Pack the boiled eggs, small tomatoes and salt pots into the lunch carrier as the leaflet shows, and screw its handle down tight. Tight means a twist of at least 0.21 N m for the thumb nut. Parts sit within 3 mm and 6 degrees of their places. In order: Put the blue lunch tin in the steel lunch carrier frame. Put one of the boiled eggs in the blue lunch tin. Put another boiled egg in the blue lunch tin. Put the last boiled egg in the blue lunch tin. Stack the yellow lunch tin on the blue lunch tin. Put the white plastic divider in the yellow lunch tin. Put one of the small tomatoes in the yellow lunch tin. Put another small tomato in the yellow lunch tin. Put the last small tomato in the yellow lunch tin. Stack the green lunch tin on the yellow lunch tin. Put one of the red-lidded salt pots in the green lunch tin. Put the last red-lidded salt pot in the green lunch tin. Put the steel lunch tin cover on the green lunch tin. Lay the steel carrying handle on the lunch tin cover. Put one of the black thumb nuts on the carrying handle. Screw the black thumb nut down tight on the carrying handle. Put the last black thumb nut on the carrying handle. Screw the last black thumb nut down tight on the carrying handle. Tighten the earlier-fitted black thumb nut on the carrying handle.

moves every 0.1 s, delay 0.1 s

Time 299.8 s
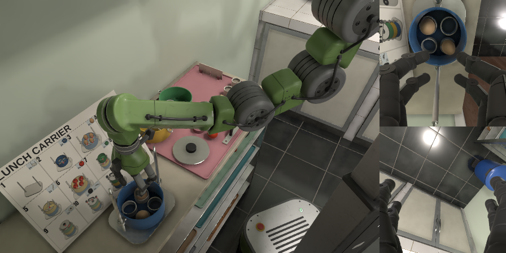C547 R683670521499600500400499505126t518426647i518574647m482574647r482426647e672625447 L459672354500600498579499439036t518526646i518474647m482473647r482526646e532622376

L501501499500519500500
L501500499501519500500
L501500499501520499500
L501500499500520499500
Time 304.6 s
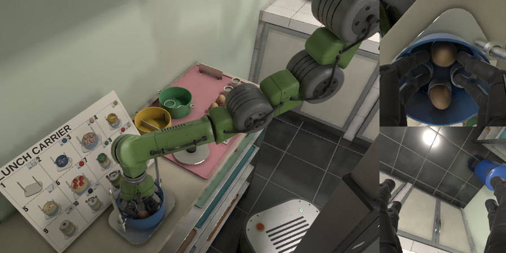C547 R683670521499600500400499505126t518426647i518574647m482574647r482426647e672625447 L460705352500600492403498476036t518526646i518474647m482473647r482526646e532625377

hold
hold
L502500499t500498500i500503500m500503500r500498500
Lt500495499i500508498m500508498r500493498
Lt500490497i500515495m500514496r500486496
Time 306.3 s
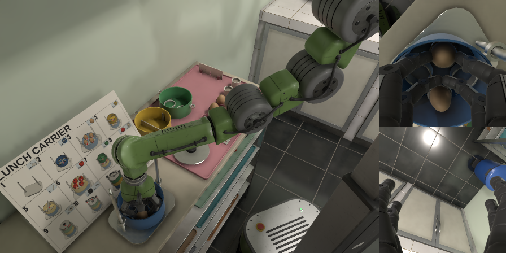C547 R683670521499600500400499505126t518426647i518574647m482574647r482426647e672625447 L460706352500600492403498476027t518522647i518480646m482493642r482506642e532625377

L500499501496500498500
L500498501495500498500
L500498501494500498500
L499498501493500497500
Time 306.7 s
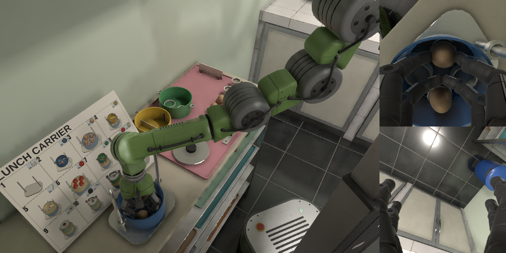C547 R683670521499600500400499505126t518426647i518574647m482574647r482426647e672625447 L460706352503599486403499476026t518521647i518479646m482493642r482506642e531625378

L500499502492500496500
L500500501492500497500
L501500501494500498500
hold
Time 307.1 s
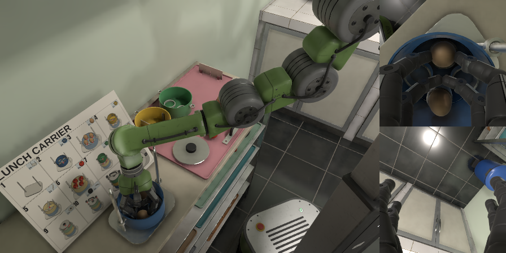C547 R683670521499600500400499505126t518426647i518574647m482574647r482426647e672625447 L459706353507597476403502476026t518521647i518479646m482493642r482506642e528624380

hold
L501499499
Lt500489497i500516495m500503499r500497499
Lt500496499i500506499m500501500r500499500
Lt500501500i500499500m500499500r500501500
Lt500501500i500499500m500499500r500501500
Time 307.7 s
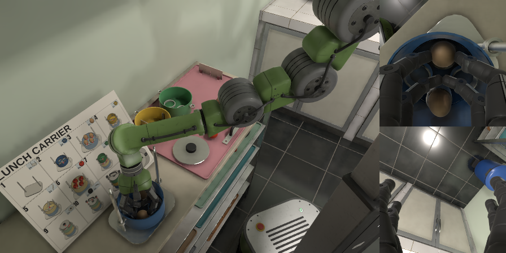C547 R683670521499600500400499505126t518426647i518574647m482574647r482426647e672625447 L459706353508596474403502476027t518522647i518479647m482493642r482506642e527624381

Lt500502500i500498500m500498500r500502500
Lt500503500i500498500m500497500r500503500
Lt500505499i500496499m500492501r500508501
Lt500503500m500487503r500513503
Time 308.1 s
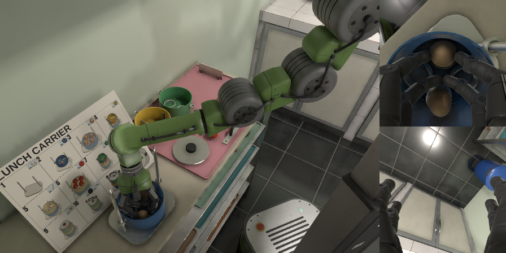C547 R683670521499600500400499505126t518426647i518574647m482574647r482426647e672625447 L459706353508596474403502476032t518524647i518477647m482491642r482508642e527624381

Lt500501500i500498500m500487504r500514504
Lt500499500m500490503r500511503
L501499499501500501500m500494502
L502498498505500502500m500496501r500503501e504498496
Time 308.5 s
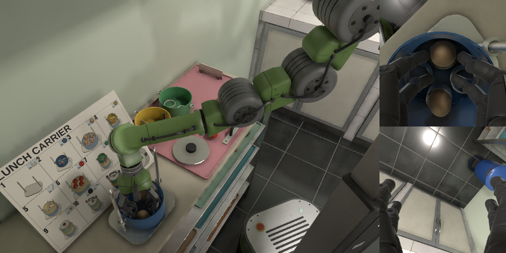C547 R683670521499600500400499505126t518426647i518574647m482574647r482426647e672625447 L459706353508596474403502476037t518527647i518474647m482478646r482522646e527624381

L502498497508500504500r500502501
L502499497509500505500
L503500497509500504500r500501500
L502501497506500503500
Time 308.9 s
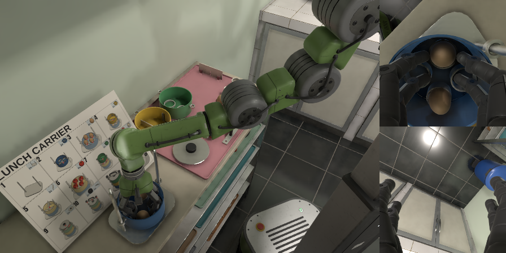C547 R683670521499600500400499505126t518426647i518574647m482574647r482426647e672625447 L459706352503599483403499476037t518526646i518474647m482474646r482526647e530624379

L501501498503500502500
hold
L501500500
hold
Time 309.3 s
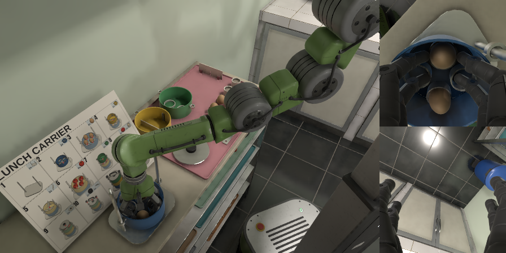C547 R683670521499600500400499505126t518426647i518574647m482574647r482426647e672625447 L460706352500599489403498476037t518526646i518474647m482474647r482526647e531625377

hold
L501499499
hold
Lt500498500i500502500m500501500r500498500
Lt500497500i500506499m500505499r500494499
L502499499t500492498i500512497m500512497r500488497
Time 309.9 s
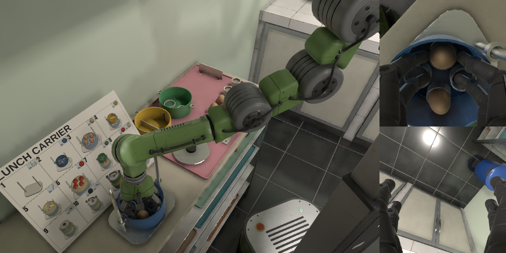C547 R683670521499600500400499505126t518426647i518574647m482574647r482426647e672625447 L460707352500599489403498476036t518526646i518474647m482474647r482526647e531625377

Lt500485495i500522492m500522492r500479492
Lt500480492i500528488m500525489r500475489
Lm500519492
Lt500478492i500530487m500512495r500488495
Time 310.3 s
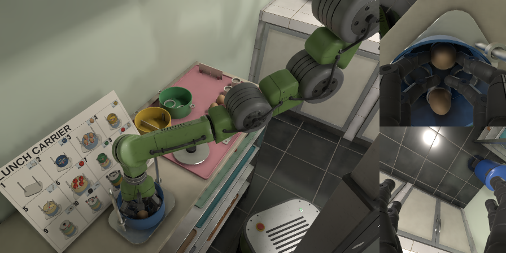C547 R683670521499600500400499505126t518426647i518574647m482574647r482426647e672625447 L460707352500599489403498476029t518523646i518478646m482493640r482507640e532625377

Lr500488496
Lt500478492i500531487m500512495r500488495
Lt500478491i500532486m500513494r500487494
Lm500514493r500486493
Lt500477491i500533485
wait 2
L501499500
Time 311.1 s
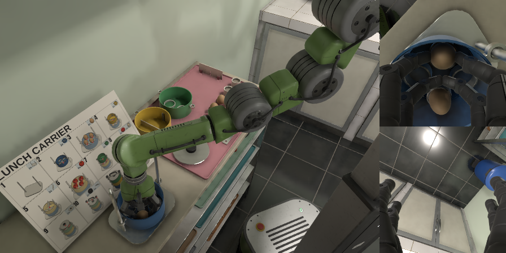C547 R683670521499600500400499505126t518426647i518574647m482574647r482426647e672625447 L460707352500599489403498476028t518522646i518478646m482495641r482505641e532625377

L501499501499500499500
L501498501498500499500
L500497501497500499500
L500497501494499497500
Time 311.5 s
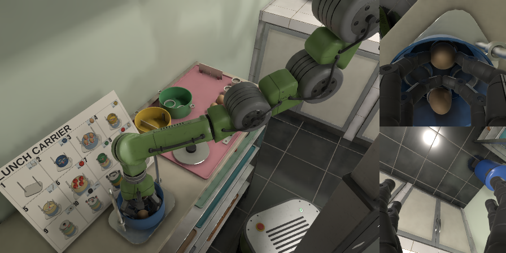C547 R683670521499600500400499505126t518426647i518574647m482574647r482426647e672625447 L460706352502599487403498476028t518522646i518478646m482495641r482505641e531625378

L499497502491499496500
L499499502490500496500
L500500502491500496500
L501500500494500497500
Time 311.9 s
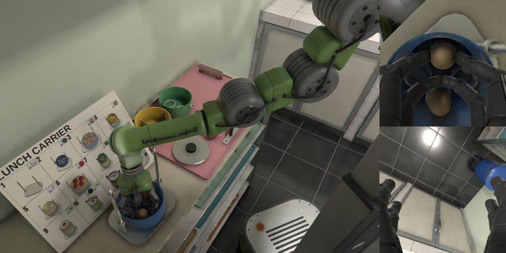C547 R683670521499600500400499505126t518426647i518574647m482574647r482426647e672625447 L459706352507597475403501476028t518522646i518478646m482495641r482505641e528624380

hold
hold
hold
L501500500499499500500
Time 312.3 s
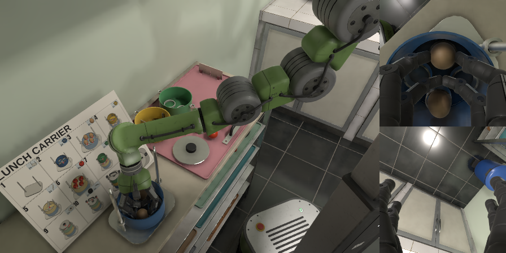C547 R683670521499600500400499505126t518426647i518574647m482574647r482426647e672625447 L459706352509596472403502476028t518522646i518478646m482495641r482505641e526623381

L501502500499498500500
L501502500
L501501499
L501501499
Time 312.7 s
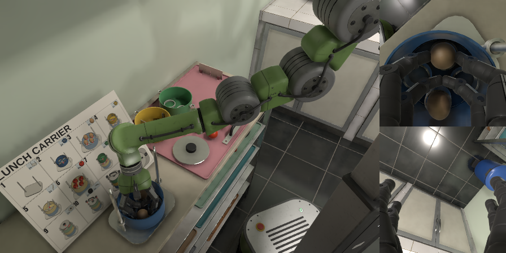C547 R683670521499600500400499505126t518426647i518574647m482574647r482426647e672625447 L459707353510595471404502474028t518522646i518478646m482495641r482505641e526623381

L501501499
hold
hold
hold
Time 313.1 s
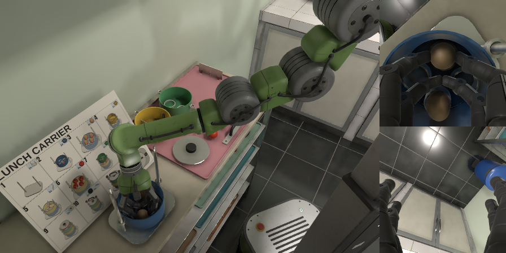C547 R683670521499600500400499505126t518426647i518574647m482574647r482426647e672625447 L459707352510595471404502474028t518522646i518478646m482495641r482505641e525623381

hold
Lt500480492i500530487m500511494r500489494
Lt500483494i500525491m500506497r500494497
L501500499501500500500t500486495i500521493m500503499r500497499
L501500499503500500500t500488496i500519494m500501500r500499500
L502500499504501501500t500489497i500517495m500499501r500501501
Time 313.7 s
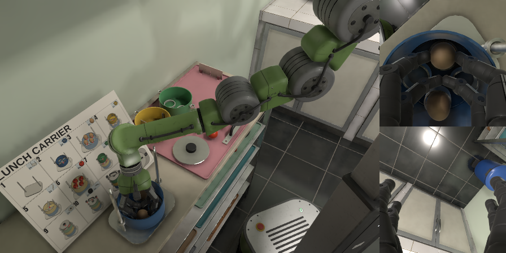C547 R683670521499600500400499505126t518426647i518574647m482574647r482426647e672625447 L459707353510595472404502474029t518522646i518477646m482494641r482506641e525623381

L502500499504501501500t500490497i500515496m500498501r500502501
L502500499504501501500t500491497i500514496m500498501r500503501
L501500499504501501500m500498501
Lt500492498i500513497m500498501r500502501
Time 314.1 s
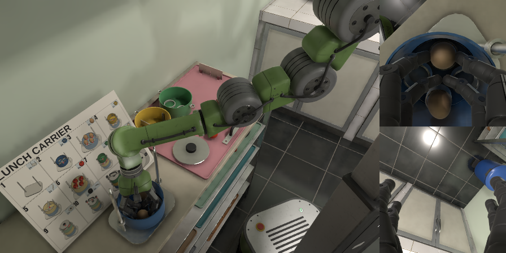C547 R683670521499600500400499505126t518426647i518574647m482574647r482426647e672625447 L459707352508597477403502475029t518522646i518477647m482492643r482508643e526623380

Lm500498501r500502501
hold
Lm500498500
hold
L501501499502500500500i500512497r500501500
hold
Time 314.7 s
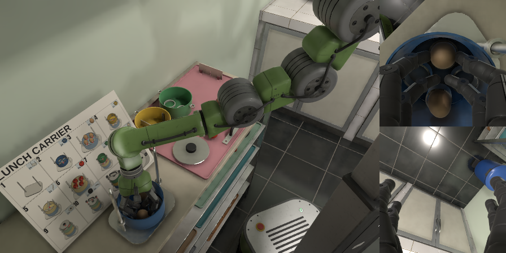C547 R684670521499600500400499505126t518426647i518574647m482574647r482426647e672625447 L459707353507597478403502476030t519523647i518477647m482489643r482510644e527623380

L502500499503500500500
L502500499503501501500
hold
L501500500501500500500
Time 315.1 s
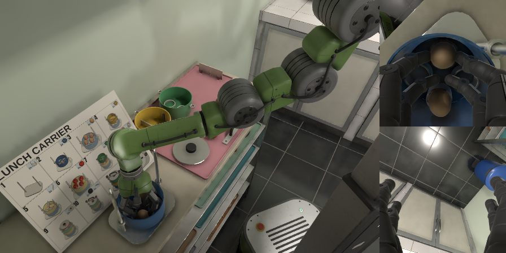C547 R683670521499600500400499505126t518426647i518574647m482574647r482426647e672625447 L459707352507598481403502476030t519523647i518477647m482489643r482511644e527623379

hold
hold
hold
hold
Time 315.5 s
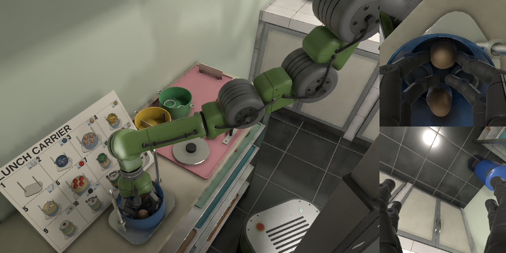C547 R683670521499600500400499505126t518426647i518574647m482574647r482426647e672625447 L459707352507598481403502476030t519523647i518477647m482489643r482511644e527623379

L500500500
hold
hold
hold
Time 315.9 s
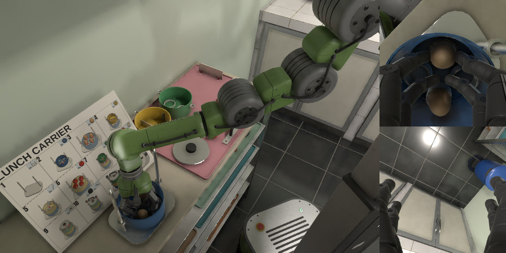C547 R683670521499600500400499505126t518426647i518574647m482574647r482426647e672625447 L459707353507598481403502476030t519523647i518477647m482489643r482511644e527623379

Lt500496499i500506498
Lt499500500i500501500
Lt500501500i500499500m500499500r500501500
Lt500502500i500499500m500498500r500502500
Lt500502500i500498500m500497500r500503500
Lt500503500i500497500m500496500r500504500
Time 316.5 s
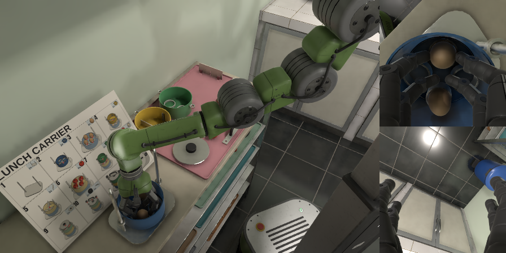C547 R683670521499600500400499505126t518426647i518574647m482574647r482426647e672625447 L459707353507598481403503476033t518524647i518475647m482488643r482512644e527623379

Lt500503500i500496500
Lt500501500i500498500m500495501r500505501
Lt500499500i500501500m500492502r500508502
Lm500492503r500509503
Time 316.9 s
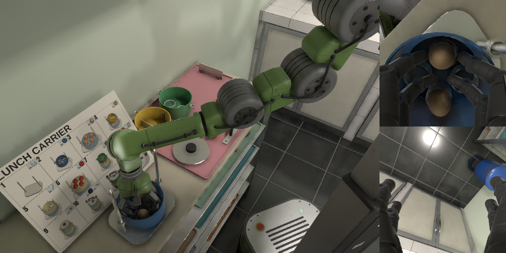C547 R683670521499600500400499505126t518426647i518574647m482574647r482426647e672625447 L459707353507598482403503476040t518527647i518472647m482484643r482516644e527623379

Lm500494502r500510503
Lr500508502
Lm500497501r500502500
Lm500496501
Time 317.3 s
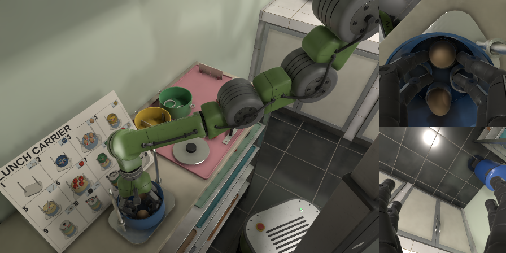C547 R683670521499600500400499505126t518426647i518574647m482574647r482426647e672625447 L459707353507598482403502476037t518526647i518473647m482478645r482525647e527623379

hold
Lm500496501r500499500
Lm500495501
hold
L502498500m500494502
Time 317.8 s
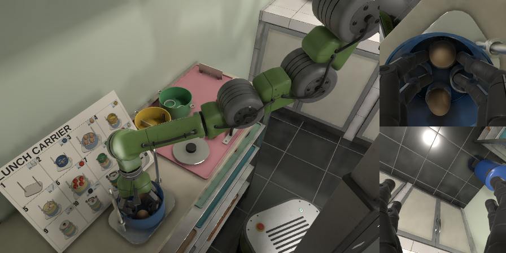C547 R683670521499600500400499505126t518426647i518574647m482574647r482426647e672625447 L459707353507598482403502476037t518526647i518473647m482478645r482525646e527623379

L502495500
L501491499501501501500m500497501
L500485499503501502500m500501500r500501500
L501480499505501503500
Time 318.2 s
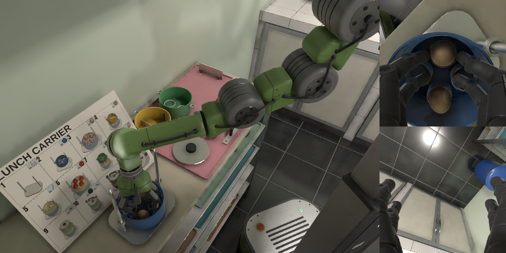C547 R683670521499600500400499505126t518426647i518574647m482574647r482426647e672625447 L459705353507598482403502477037t518526647i518474647m482473647r482525646e528623379

L501475501506501503500
L500472505506501503500
L499469506505500502500
L500466503e501485499
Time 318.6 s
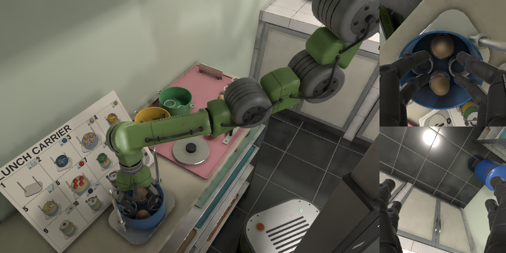C547 R683670521499600500400499505126t518426647i518574647m482574647r482426647e672625447 L459696354502599489402500478037t518526647i518474647m482474647r482526646e532622378

L500464501
L501463502
L500470503500496499500
L501484502500488499500
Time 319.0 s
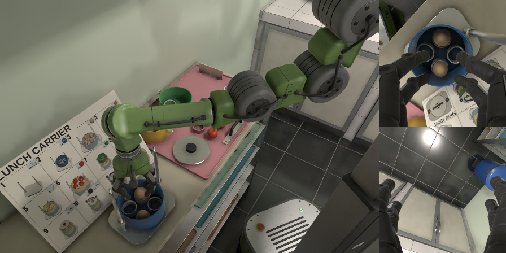C547 R683670521499600500400499505126t518426647i518574647m482574647r482426647e672625447 L458681355501600492403499478036t518526647i518474647m482474647r482526646e533616379

L502495501500483500500
L502499500500481500500
L501499499500485500500
hold
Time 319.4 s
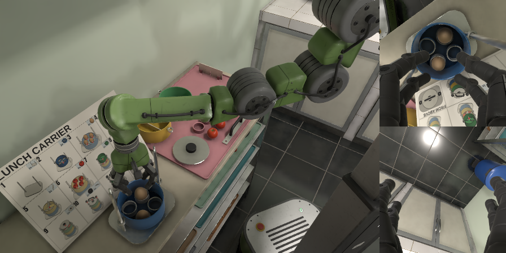C547 R683670521499600500400499505126t518426647i518574647m482574647r482426647e672625447 L459677356503600492409499458036t518526647i518474647m482474647r482526646e532615379

hold
hold
L501499500500492500500
L501499500500485500500
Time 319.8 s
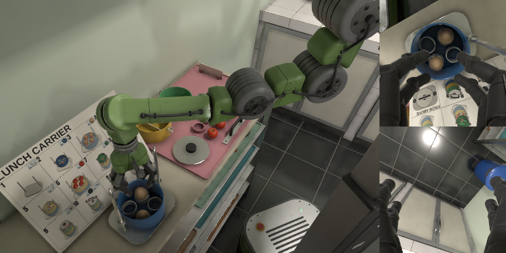C547 R683670521499600500400499505126t518426647i518574647m482574647r482426647e672625447 L459677356504600492412499452036t518526647i518474647m482474647r482526646e531615379

L501499500500482500500
L501500500500481500500
L501499501499481500500
L501499501499481500500
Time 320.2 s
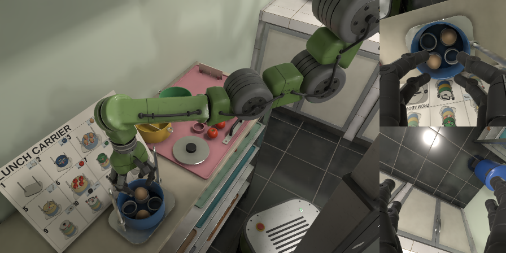C547 R683670521499600500400499505126t518426647i518574647m482574647r482426647e672625447 L458677357505600493426499433036t518526647i518474647m482474647r482526646e530615378

L502499501500481500500
L501499500500481500500
L501499500500482500500
L501499501500482500500
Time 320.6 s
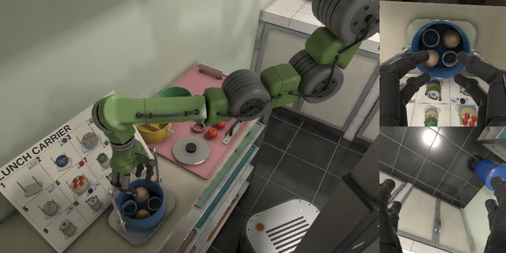C547 R683670521499600500400499505126t518426647i518574647m482574647r482426647e672625447 L458677357507600494447499415036t518526647i518474647m482474647r482526646e529616378

L501499501499481500500
L501499501499481500500
L501499501500482500500
L501500501500482500500
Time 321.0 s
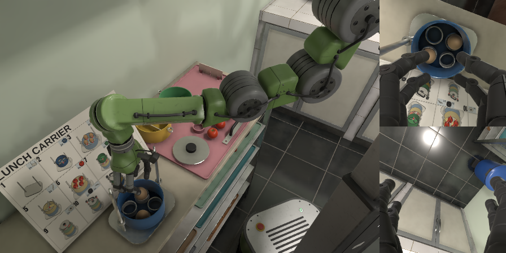C547 R683670521499600500400499505126t518426647i518574647m482574647r482426647e672625447 L458677358509599495472498404036t518526647i518474647m482474647r482526646e528616378

L501499501500481500500
L501499501500481500500
L501499500500482500500
L502499501500482500500
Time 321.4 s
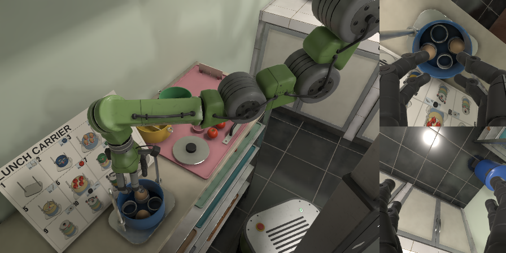C547 R683670521499600500400499505126t518426647i518574647m482574647r482426647e672625447 L458677359510599497498498400036t518526647i518474647m482474647r482526646e527617377

L502499501500481500500
L501499501500481500500
L501499501500481500500
L501499501500481499500
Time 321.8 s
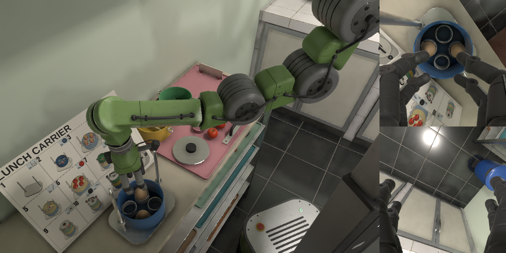C547 R683670521499600500400499505126t518426647i518574647m482574647r482426647e672625447 L458677359511599500525497403036t518526647i518474647m482474647r482526646e526618377

L501499500500482499500
L501500501500482500500
L500500501500482500500
L501500501500481500500
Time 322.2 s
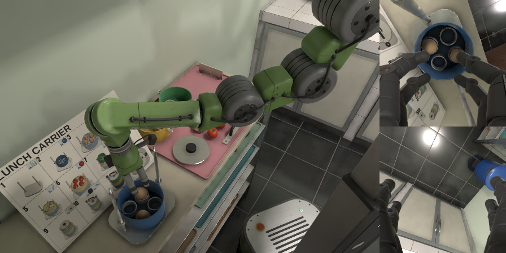C547 R683670521499600500400499505126t518426647i518574647m482574647r482426647e672625447 L458677360511599503550497413036t518526647i518474647m482474647r482526646e526619376

L501499500500481500500
L502500501500481500500
L501499501500482500500
L501500501501482499500e501499499
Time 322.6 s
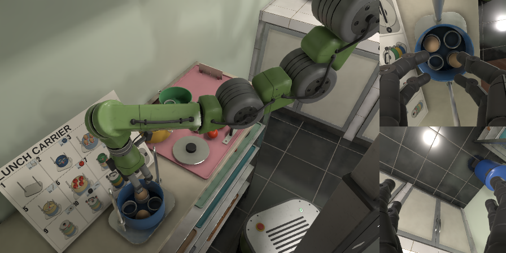C547 R683670521499600500400499505126t518426647i518574647m482574647r482426647e672625447 L458678361511599506572496430036t518526647i518474647m482474647r482526646e526621376

L501500500501481500500
L501499500500481500500
L502500501500482500500
L501500501500482500500
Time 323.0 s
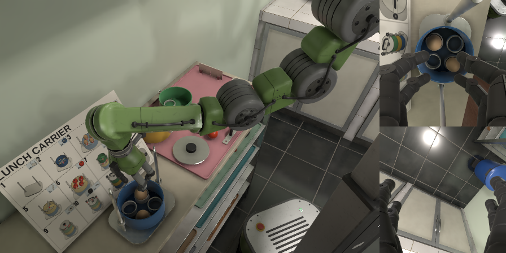C547 R683670521499600500400499505126t518426647i518574647m482574647r482426647e672625447 L458678361509599509588496452036t518526647i518474647m482474647r482526646e526621375

L501500500501481499500
L501500500501481499500
L501500500500481500500
L502501500500481500500
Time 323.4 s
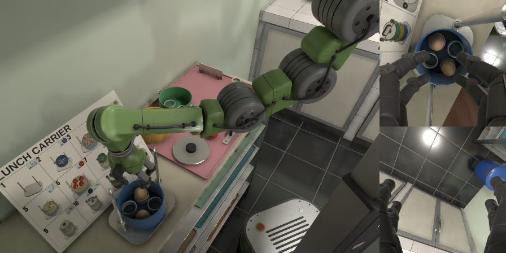C547 R683670521499600500400499505126t518426647i518574647m482574647r482426647e672625447 L457678361508599512597495477036t518526647i518474647m482474647r482526646e527623375

L502500500500482500500
L502500500501482500500
L502500500501481500500
L502502501500482500500
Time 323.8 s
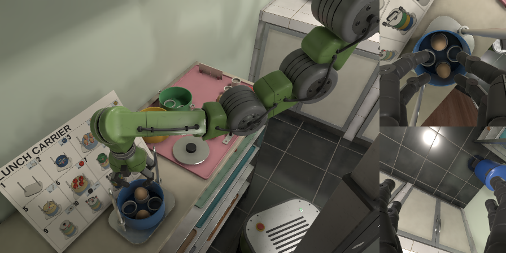C547 R683670521499600500400499505126t518426647i518574647m482574647r482426647e672625447 L457679362504599513600495504036t518526647i518474647m482474647r482526646e528625375

L501510503500487500500
L500521504500492500500
L500531503500496500500
L500536501
